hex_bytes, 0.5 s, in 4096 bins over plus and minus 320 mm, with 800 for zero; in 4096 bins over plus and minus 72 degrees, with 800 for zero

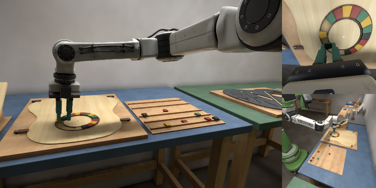R -261 253 582, -8 100 -5, 88 9 47, 22. Base. Camera 295, 1 27 96, 100 -4 0

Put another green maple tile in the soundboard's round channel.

8297AE83980280278ADE5800800800
